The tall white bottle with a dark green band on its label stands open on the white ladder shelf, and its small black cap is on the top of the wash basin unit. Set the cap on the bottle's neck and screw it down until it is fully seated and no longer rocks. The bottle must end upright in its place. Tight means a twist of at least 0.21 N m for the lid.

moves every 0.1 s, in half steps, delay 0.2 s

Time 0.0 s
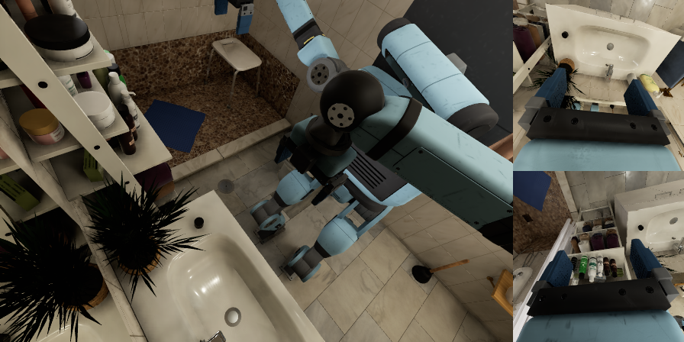C554 R501587432500600500562500422094e534576519 L542592311500600500562500422094e626554258

hold
R498502500500502502500
R494504497498506502500e510490502
R491506495495514503500e522480503
R486508496495520507500e521484505
R485512496492526511500
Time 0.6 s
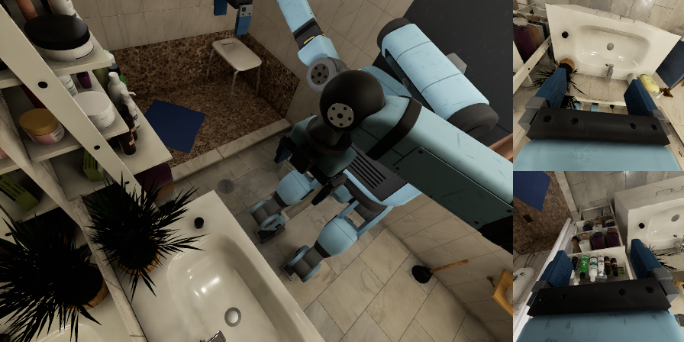C554 R499588431498600498558500418094e537574519 L541592311500600500562500422094e626554258

R479514493490530513500
R475516492488532512500
R477514492486534510500
R479514493486534510500
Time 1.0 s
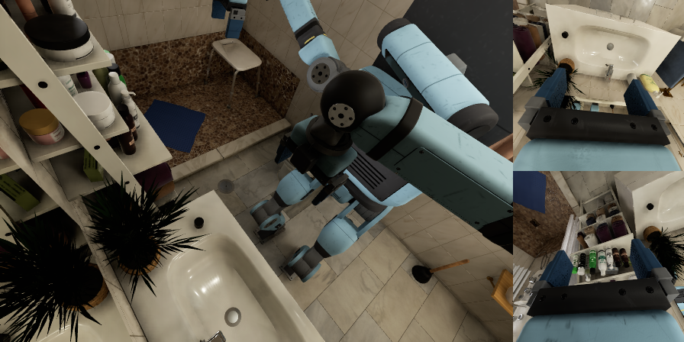C554 R495591430489599493539498408094e538575521 L542592311500600500562500422094e626554258

R479512493486532510500
R477512492484532510500e507508509
R477514494484532510500
R477514494482532509500e493528509
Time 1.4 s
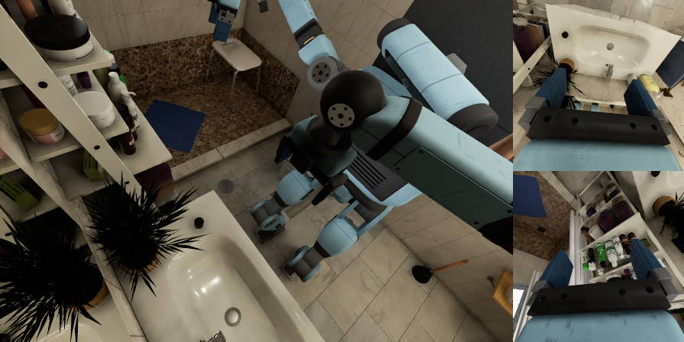C554 R491594428480597487518490402094e538577522 L542592311500600500562500422094e626554258

R477514492482532509500e487536508
R475514492481532507500
R477514492481532507500
R479512493481530507500
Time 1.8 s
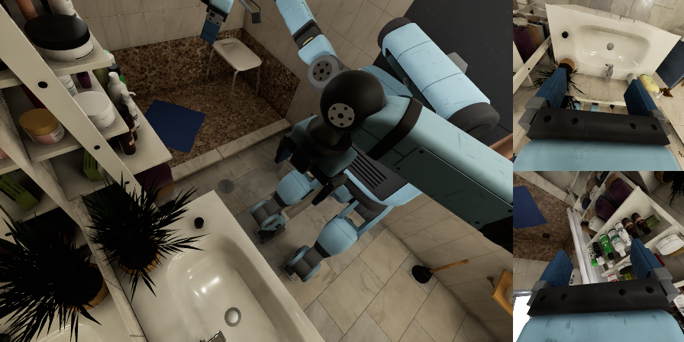C554 R486597426470593480494477403094e537582524 L542592311500600500562500422094e626554257

R479512493479530507495
R477514492477530505500
R477514492477530505490
R477514494477528505500
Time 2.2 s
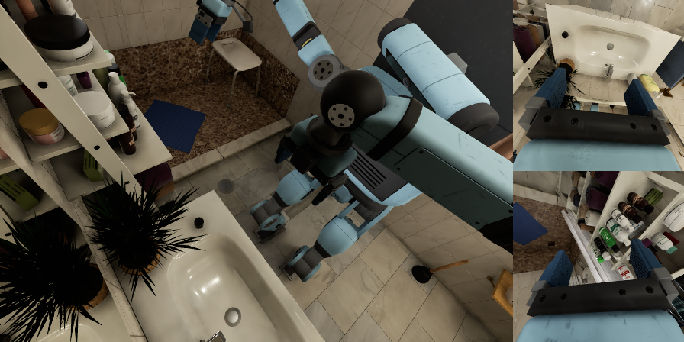C554 R480600424459587473471460413089e537586525 L542592311500600500562500422094e626554257

R477512494477528505495
R477512492475528504500
R479512493475528504495
R479514493473526504500
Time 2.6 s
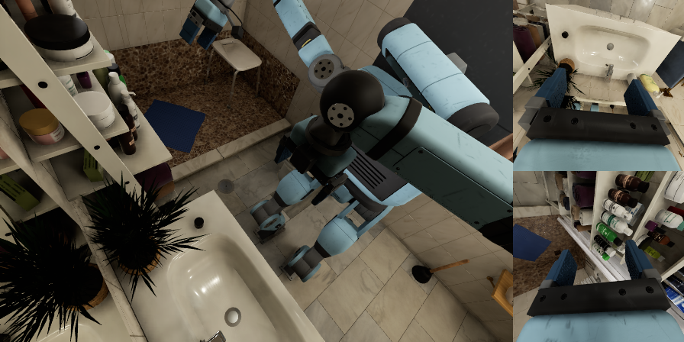C554 R475603423450581468455444430079e539588527 L542592311500600500562500422094e626554257

R477514492473526502495
R477512492473526502500
R477512492471524502495
R479512493471522502500
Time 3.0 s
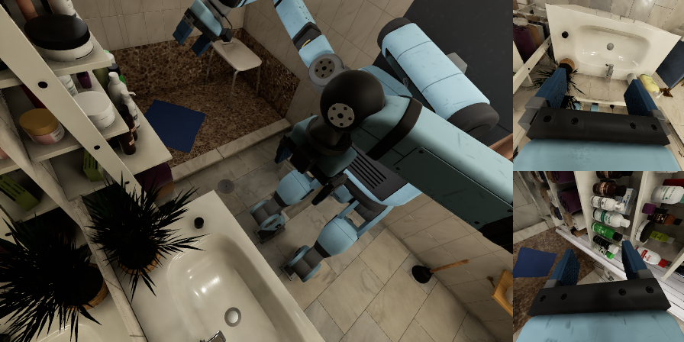C554 R470606421443574464445433451069e539589527 L542592311500600500562500422094e626554257

R479512493471522502495
R477512492469522501500
R477512492469522501495
R479512493470522499500
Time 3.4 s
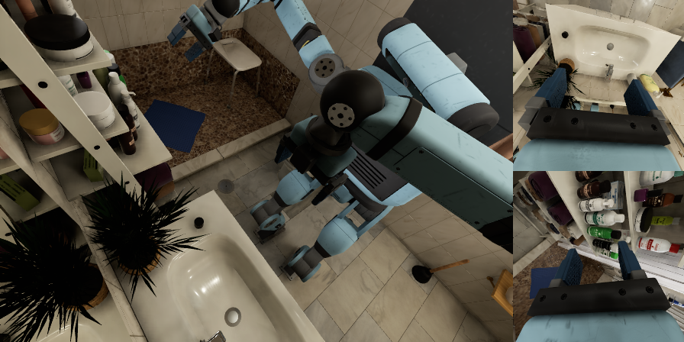C554 R466608420436565459439424477059e540590528 L542592311500600500562500422094e626554257

R481512491468520499495
R479514493467518501500
R479512495467518501495
R479512495468518499500
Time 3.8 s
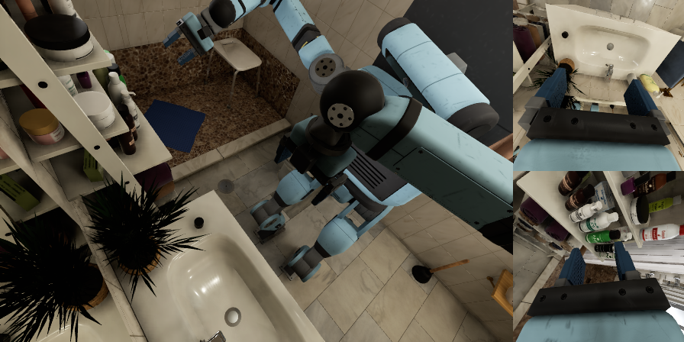C554 R460611418428553455437423509049e538594528 L542592311500600500562500422094e626554257

R479512493466516499500
R479512493466516499500
R481512495466516497500
R479512495466514499500
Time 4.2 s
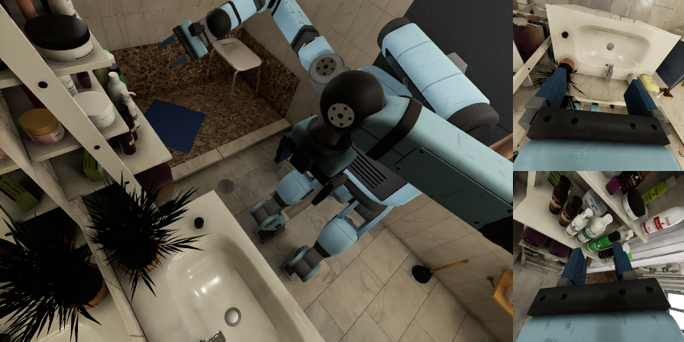C554 R455614416423542452439429536044e536598528 L542592311500600500562500422094e626554257

R479512495466512499500
R479512493464512498500
R479512493464512498500
R479514493464510496500
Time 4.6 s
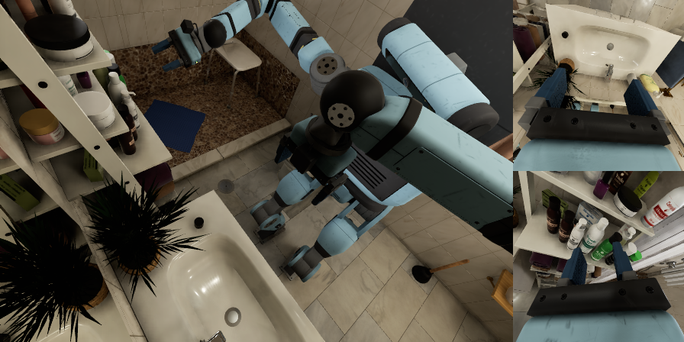C554 R451616415419532450442441557044e535601527 L542592311500600500562500422094e626554257

R477512492464508496500
R483508493470506497500
R490506498484504500500
R496502499492502501500
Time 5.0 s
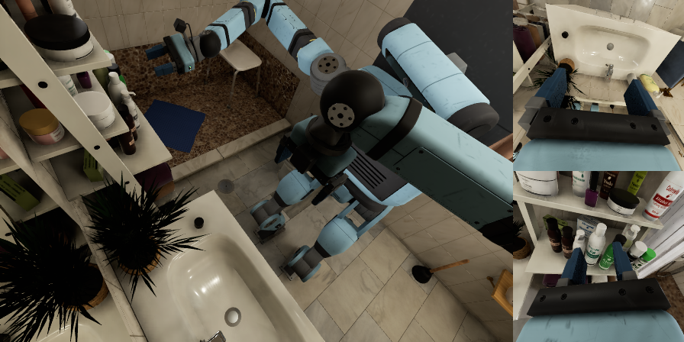C554 R446619413416520449446462575044e531607526 L542592311500600500562500422094e626554257

R498502500494502499500
R498502500494502499500
R496502501e500516500
R496502501494500499500e500526502 Le500502500
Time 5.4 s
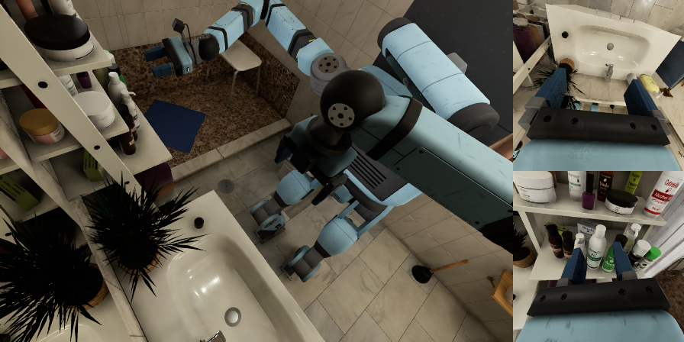C554 R446620413415517449447467578044e530607525 L542592311500600500562500422094e626554257

R496500499494500499500e498528502
R496500497494500501500e496522499
R498506500494502499500e498526500
R498502502494502499500e498528500 Le500494498
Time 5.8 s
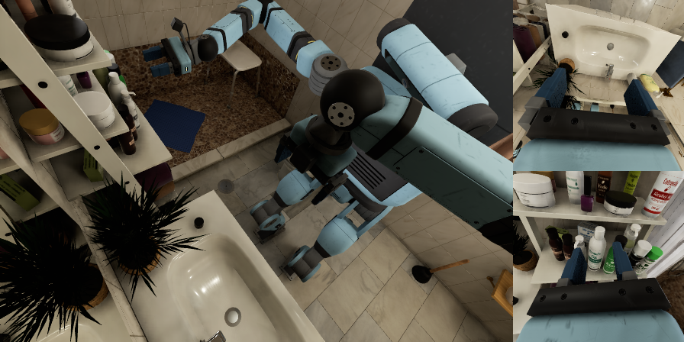C554 R445620413416515449447470579044e530611526 L542592311500600500562500422094e626555258

R498502500494502499500e498530500
R497506495494500501500e494536497 Le500492498
R496506497494500499500e497538495
R494502499494502501500e498536498
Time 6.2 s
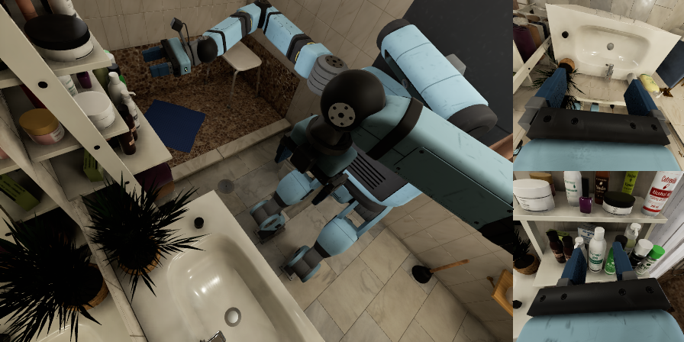C554 R444621413415514449447473581044e530616525 L542592311500600500562500422094e626555258

R496506501494502501500e499540496 Le500500498
R496502497492500499500e499536494
R496504497492500499500e499542494
R496508499492500499500e499550492
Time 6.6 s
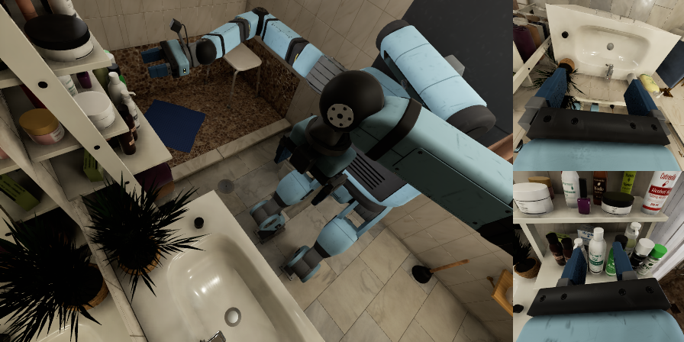C554 R443620413414511449448477583044e529625524 L542592311500600500562500422094e626554258

R494504497492500499500e499544492
R497502495492500499500e497534491
R498500498494500499500
R498500502494500499500
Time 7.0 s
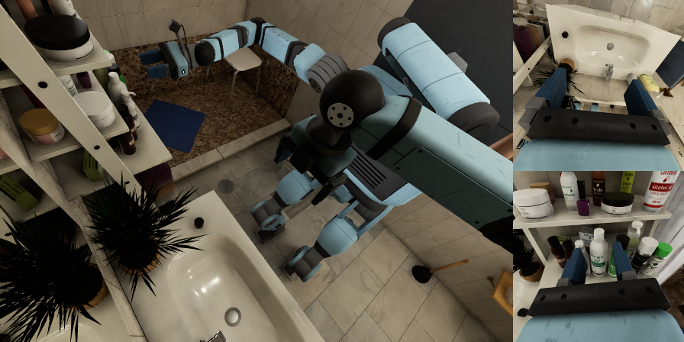C554 R442621412414509449448483584044e529634523 L541592311500600500562500422094e626554257

R498500502494500499500e500514498
R498502500496500499500
R498500500
hold
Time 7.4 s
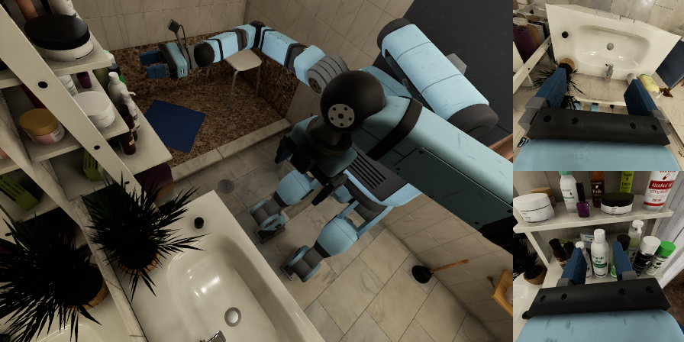C554 R442621412414508449448487584044e529637522 L542592311500600500562500422094e626555258

hold
hold
hold
R500500502
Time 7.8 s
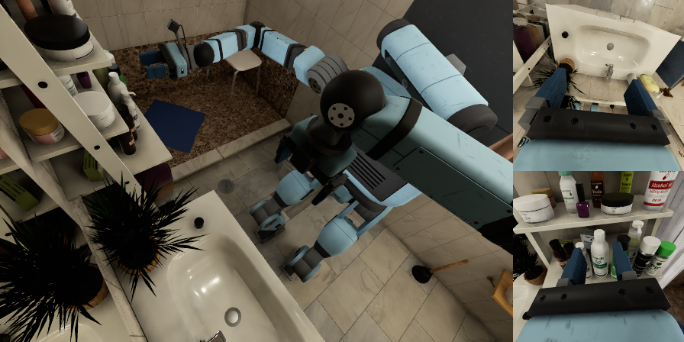C554 R442621412414507449448487584044e529636522 L542592311500600500562500422094e626555258

R499500504
R499500504
R499500506500502500500e504494503
R496500510500502498500
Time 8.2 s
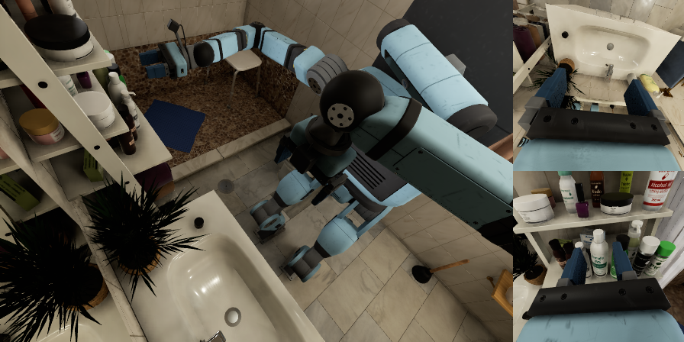C554 R442621413415507449448487584044e529637522 L542592311500600500562500422094e626555258

R496500510500502498500
R496500512e503492505
R496498512500502498500
R496498512502504498500e505486505
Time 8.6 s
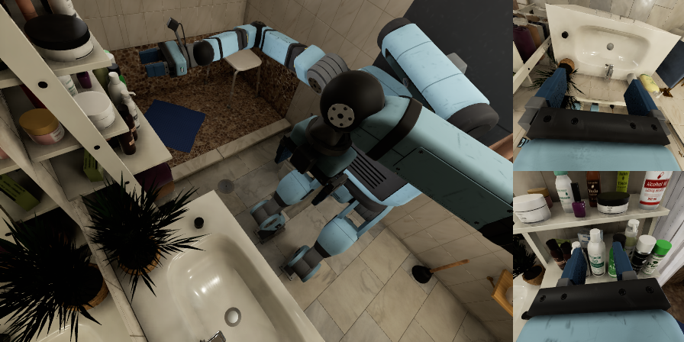C554 R441621415414508450449487585044e530635524 L542592311500600500562500422094e626555258

R496496514502504498500
R496500515e507486507
R496500515500504498500
R496496514502504498500e503484507
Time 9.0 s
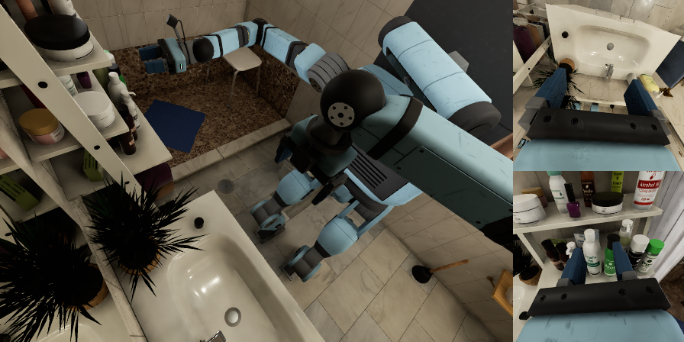C554 R440621418413510452451487586044e532633525 L542592311500600500562500422094e626554257

R496494515502504498500e505478507
R496496515e505480507
R496494514502502498500 Le500498498
R494496513503504496500
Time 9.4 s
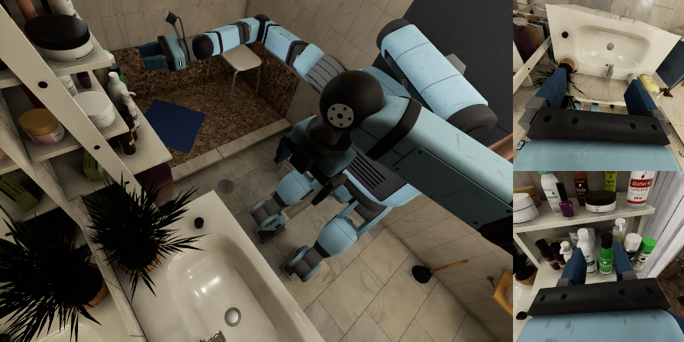C554 R439620421412512454453486587044e533629526 L542592311500600500562500422094e626555258

R494492513502504498500e504480503
R494496511502502498500e503478505
R497494508502502498500e501476504
R497494506503502496500e500478502
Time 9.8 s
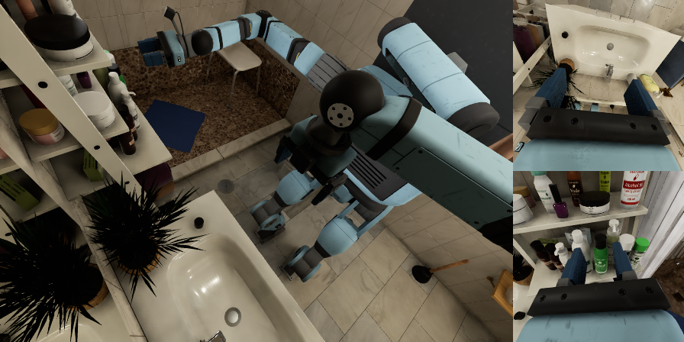C554 R438619424411514456455485588044e533625527 L542592311500600500562500422094e626554257

R495490503e498478500
R495492503502502498500e498478500
R496494501502502498500e496478499 Le502506502
R496492499501502496500
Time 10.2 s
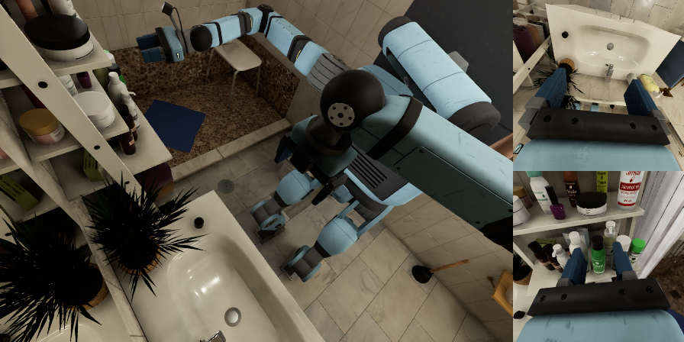C554 R437617425411516458455485588044e533621528 L542592311500600500562500422094e626554257

R496494497e494480497
R497490495502500498500 Le500498500
R497496493e492476497
R495496491501500496500 Le500504500
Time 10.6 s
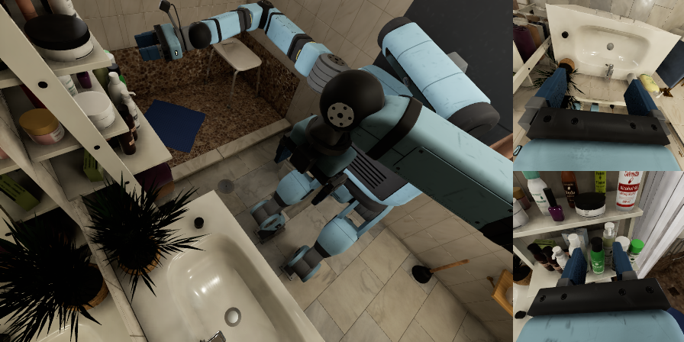C554 R436616425411519459456485588044e532617527 L542592311500600500562500422094e626554257

R496496489501498496500e491472495
R498498488501498496500 Le502508502
R498496488501498496500e491474493
R500498488501500496500 Le502510502
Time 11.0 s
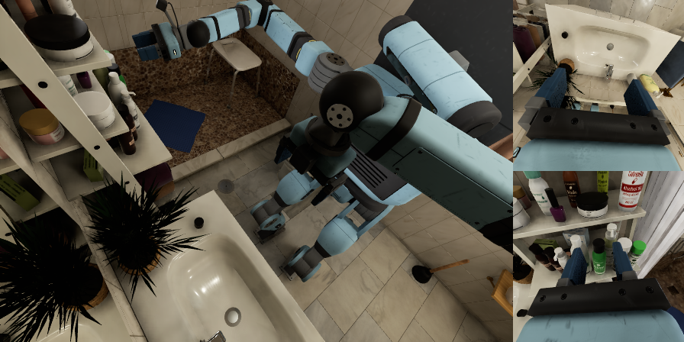C554 R435614423412521458455485588044e531614526 L541592311500600500562500422094e626554257

R499500484499500496500e491476493
R499502484499498496500 Le502508502
R499500484499498496500e491478493
R500502486499498496500 Le502510502
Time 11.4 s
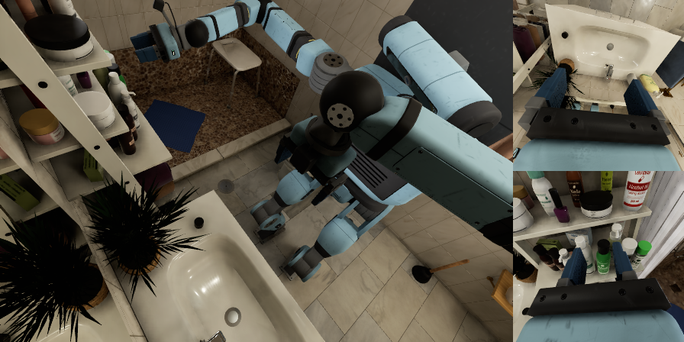C554 R435614420413524458454487588044e528611524 L541592311500600500562500422094e626554257

R498502486499498496500e491482493
R498504486499498494500 Le502510502
R498504486e491484493
R500508486499498496500 Le502508502
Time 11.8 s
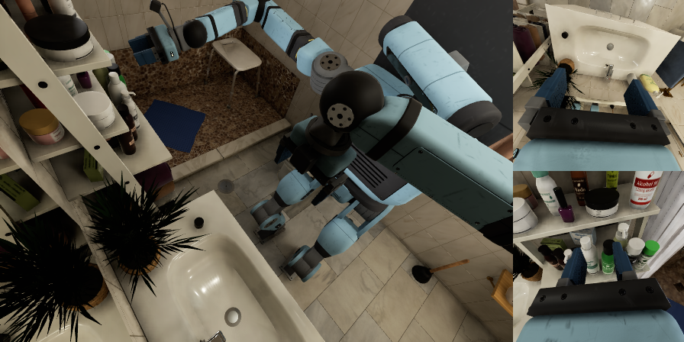C554 R435615416414527456452490587044e525609522 L542592311500600500562500422094e626553257

R500504486499498496500e493486493
R500506488497498495500 Le502508502
R500506490497498495500e495488493
R500508488499500496500 Le502510502
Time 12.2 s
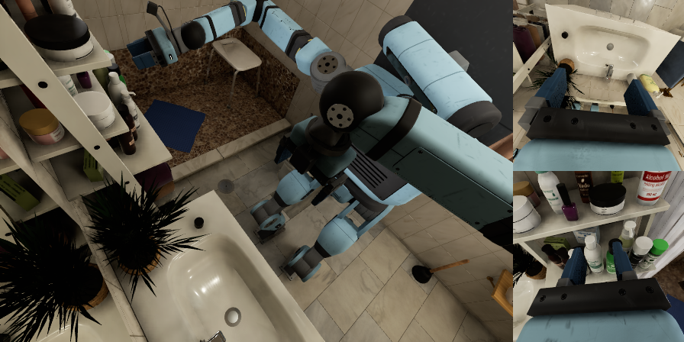C554 R435616413416529455451492587044e523609521 L542592311500600500562500422094e626553257

R500504490499500496500e493488493
R500508490499498496500 Le502508502
R499504492499498496500e497488495
R501506492497500495500 Le502510502
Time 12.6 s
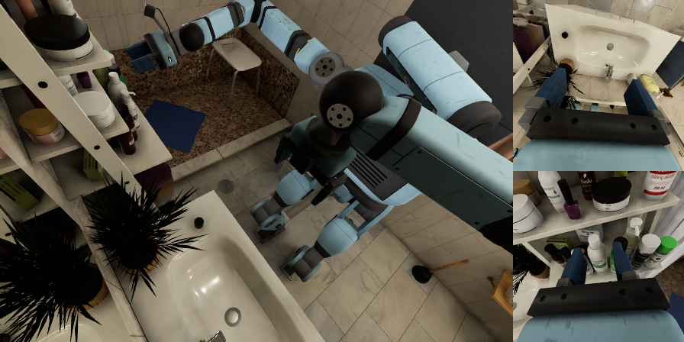C554 R434618411417531454450495586044e522609519 L541592311500600500562500422094e626553257

R499502496498500498500e498488498
R501508494498500498500 Le502508502
R499502496498500498500e498488498
R501506496499500496500 Le502510502
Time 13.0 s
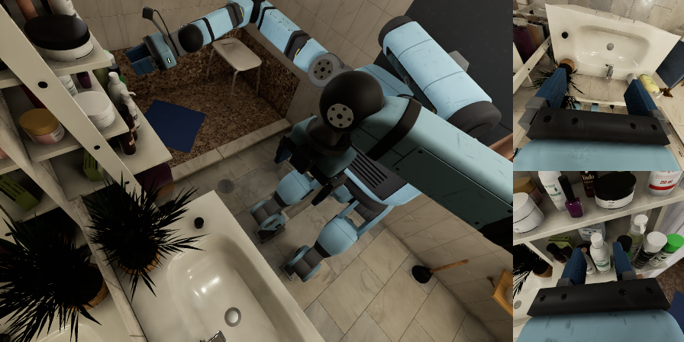C554 R434618409418533453450497586044e521610519 L541592311500600500562500422094e626554257

R498502498e500488498
R501506496 Le502508502
Re500488498
R500504498498498498500 Le500508502
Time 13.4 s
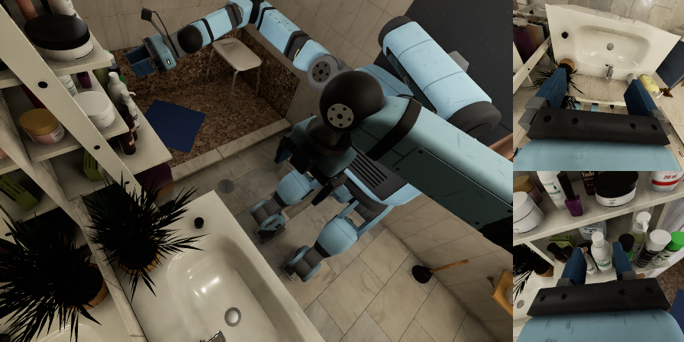C554 R434619408418534453450499586044e520610518 L542592311500600500562500422094e626553257

Re502488500
hold
hold
hold
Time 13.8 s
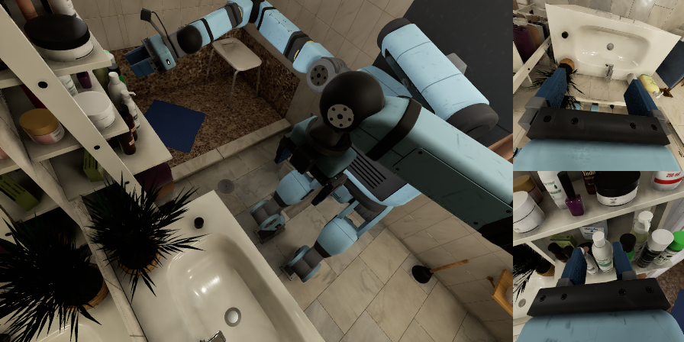C554 R434620408419534452449500586044e520609518 L542592311500600500562500422094e626555257

R496502499
R490504496
R483506491500502500500e479604480
R478510486e473630465
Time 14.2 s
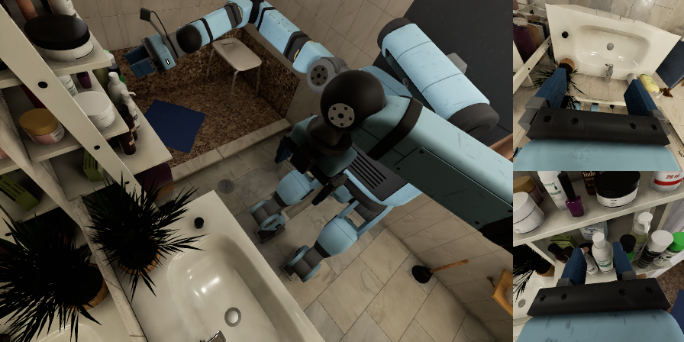C554 R434620408419534452449500586044e519613517 L542592311500600500562500422094e626554257

R472514484e474608459
R471514481
R469510479
R469512481
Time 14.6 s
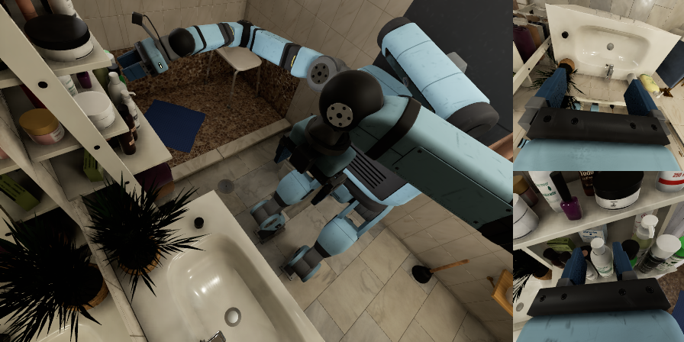C554 R428623405419534453450500586044e514636509 L541592311500600500562500422094e626554257

R472514485
R478512488
R485508490
R491506493
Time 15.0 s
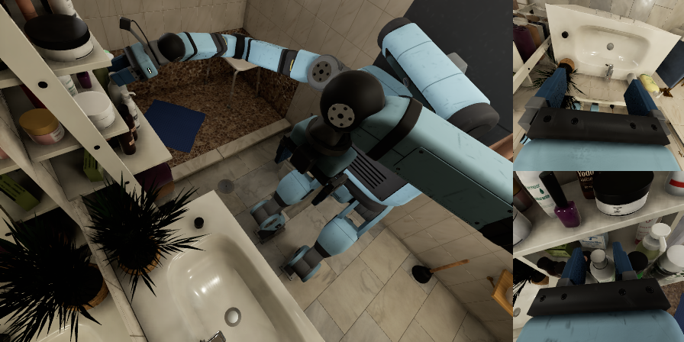C554 R422626401419534453450500586044e510644502 L541592311500600500562500422094e626554257

hold
hold
R500500500
hold
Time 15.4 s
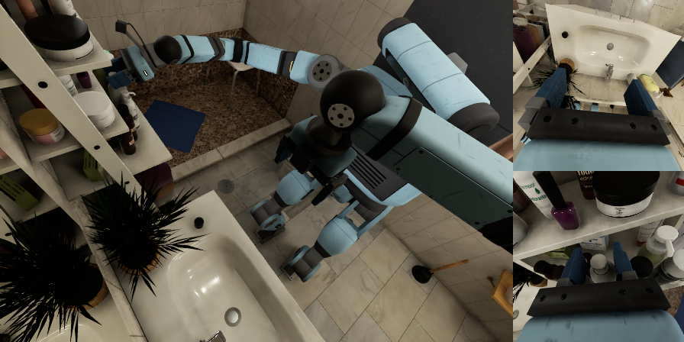C554 R421626400419534453450500586044e509645501 L542592311500600500562500422094e626554257

R500500500500500500492
hold
hold
R500500500500500500492
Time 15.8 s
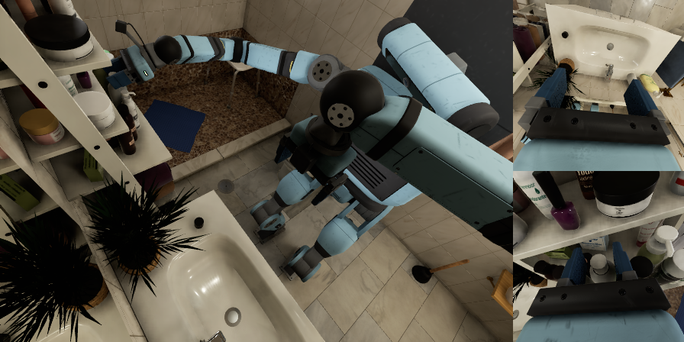C554 R420626400419534453450500586036e509645501 L542592311500600500562500422094e626554257

hold
R500500500500500500492
hold
hold
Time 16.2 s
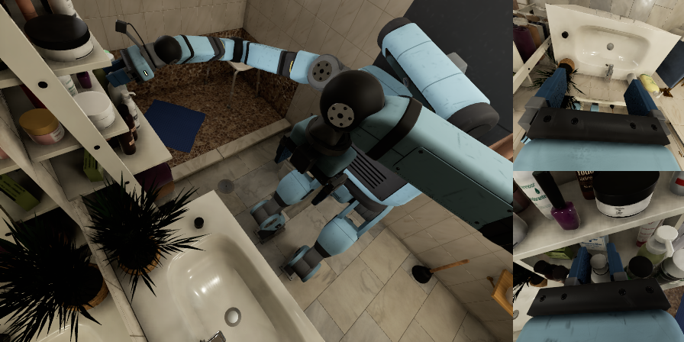C554 R420626400419534453450500586026e509645501 L542592311500600500562500422094e626554257

hold
R500500500500500500492
hold
hold
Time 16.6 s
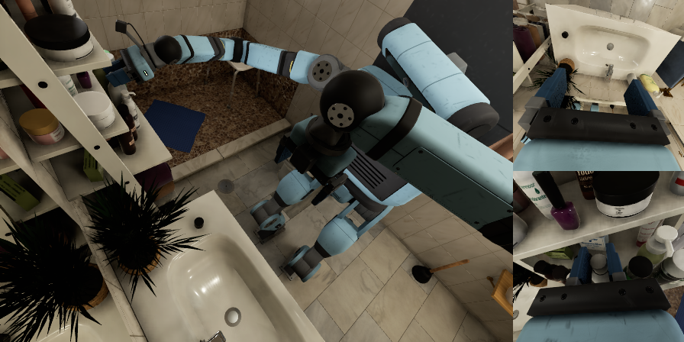C554 R420626400419534453450500586026e509645501 L542592311500600500562500422094e626554257

R500496500
R500494500
R502492502
R505484505
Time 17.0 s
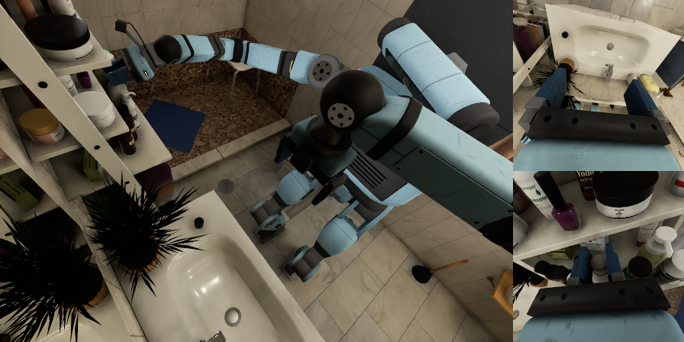C554 R420626400419534453450500586024e509645501 L542592311500600500562500422094e626554257

R511486510500500500492
R516490513
R522494516
R524496518
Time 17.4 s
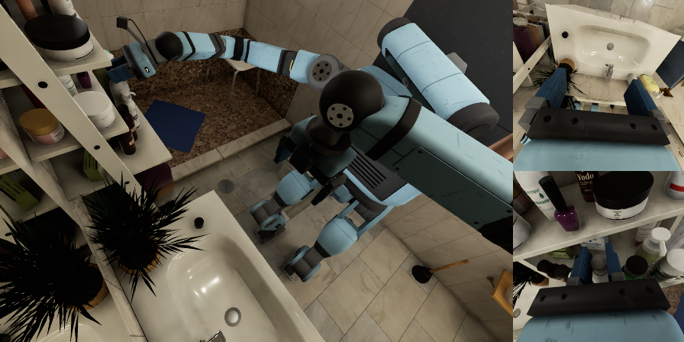C554 R422624402419534453450500586024e510642503 L542592311500600500562500422094e626554257

R524498518
R525500518
R525500518
R525498518e523458532
